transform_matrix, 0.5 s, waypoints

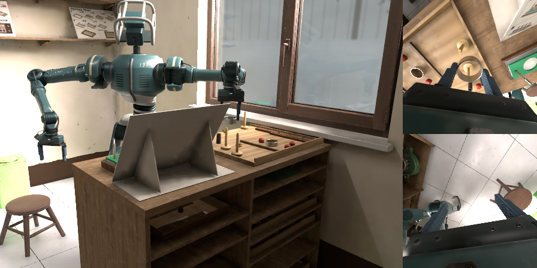R 281 -380 683, 0 0 -100, 0 -100 0, 110. L 396 513 953, 0 1 -100, 9 -100 -1, 56. Base. Camera 1850 527 1244, -96 -9 -25, -10 99 2
right matrix: 1.000 -0.001 0.000 0.281 -0.001 -1.000 0.000 -0.380 0.000 0.000 -1.000 0.683; gripper: 0.110
left matrix: 0.996 0.086 0.001 0.396 0.086 -0.996 0.007 0.513 0.002 -0.007 -1.000 0.953; gripper: 0.056
base: 0.000 0.000 0.000

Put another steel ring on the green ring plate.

left matrix: 0.892 -0.453 0.001 0.442 -0.453 -0.892 -0.006 0.324 0.003 0.005 -1.000 0.943; gripper: 0.050
